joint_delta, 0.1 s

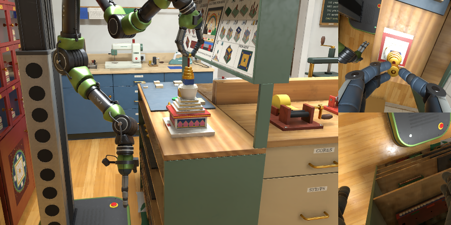R joints 45 -17 75 -32 -45 -103, 229 -388 686, 8 20 -98, 19 96 21, 126, tips 0 -88 137, 12 87 138, -12 87 138. L joints -57 43 76 -37 -101 -127, 475 -266 1165, -2 3 -100, 98 18 -1, 13, tips 0 16 145, 12 -15 146, -12 -14 147. Torso joints 758. Base. Camera 202 -1360 1277, 17 94 -30, 98 -18 1

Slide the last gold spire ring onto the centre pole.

R499500500499500501500t500500500i500500500m500500500 L501486489504521515487t500492497i500505498m500506498 B500500500
